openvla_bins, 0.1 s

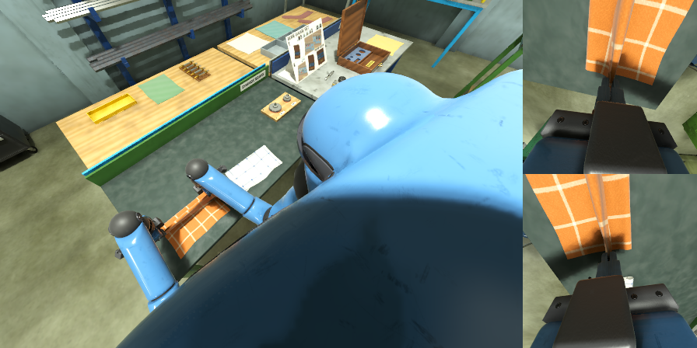R -234 80 787, -9 43 90, -73 -64 23, 2. L -401 238 694, -9 43 90, 74 63 -24, 6. Base. Camera 804, 0 -50 -87

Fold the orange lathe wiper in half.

132 134 130 125 131 126 1 133 134 130 125 131 126 11 128 128 128
